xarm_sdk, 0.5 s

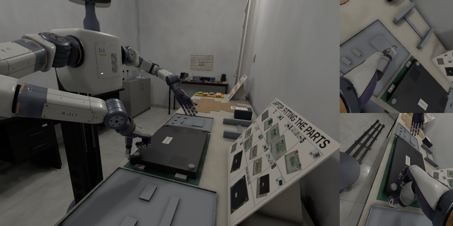R 384 -191 33, 0 2 -100, 20 98 2, 35, tips 16 8 121, 17 73 108, 6 43 74, -10 40 66, -21 39 60. L 466 256 111, 30 -81 -50, -54 -58 61, 30, tips 56 -104 74, 27 -143 97, 4 -154 102, -18 -145 97, -40 -123 85. Base. Camera 688 -690 380, -31 90 -30, 94 33 3
right.set_servo_cartesian([384.3, -191.2, 33.0, 178.9, 0.0, 168.6])
right.set_gripper_position(307)
right.move_thumb(15.6, 8.2, 120.6)
right.move_index(16.5, 72.7, 107.8)
right.move_middle(6.4, 43.1, 74.1)
right.move_ring(-10.2, 40.3, 66.0)
right.move_little(-20.9, 39.0, 59.7)
left.set_servo_cartesian([465.5, 256.4, 110.6, 129.4, -37.4, -6.3])
left.set_gripper_position(263)
left.move_thumb(56.2, -103.9, 74.1)
left.move_index(26.8, -143.4, 97.1)
left.move_middle(4.3, -153.7, 101.7)
left.move_ring(-17.7, -145.0, 97.4)
left.move_little(-39.7, -122.9, 85.3)
base.move(0.0, 0.0, 0.0)

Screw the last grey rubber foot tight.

right.set_servo_cartesian([383.3, -191.4, 28.8, 178.9, 0.0, 168.6])
right.set_gripper_position(184)
right.move_thumb(16.1, 19.6, 106.9)
right.move_index(17.4, 66.1, 106.5)
right.move_middle(6.4, 43.1, 73.8)
right.move_ring(-10.2, 40.2, 65.7)
right.move_little(-20.7, 39.1, 59.2)
left.set_servo_cartesian([465.4, 256.4, 110.4, 129.4, -37.4, -6.3])
left.set_gripper_position(261)
left.move_thumb(56.7, -104.0, 73.8)
left.move_index(26.9, -143.4, 97.2)
left.move_middle(4.3, -152.8, 102.6)
left.move_ring(-17.6, -144.7, 97.7)
left.move_little(-39.7, -122.5, 85.3)
